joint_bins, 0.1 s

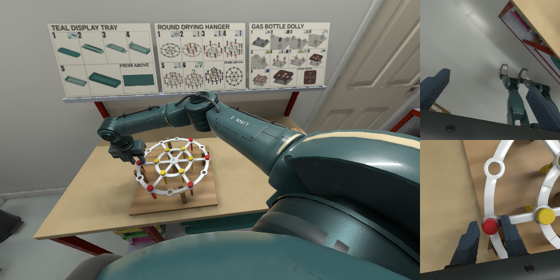R joints 86 4 -106 56 83 -73 85, 594 -42 943, 18 -10 -98, -51 -86 0, 31. L joints -24 116 28 103 114 -87 24, 406 398 1162, 0 0 -100, 0 -100 0, 110. Torso joints 477. Base. Head -37 42. Camera 96 -51 1412, 59 -45 -67, -61 -79 0

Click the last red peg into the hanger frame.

131 130 129 132 129 125 129 73 128 128 128 128 128 128 128 255 128 128 128 128 128 128
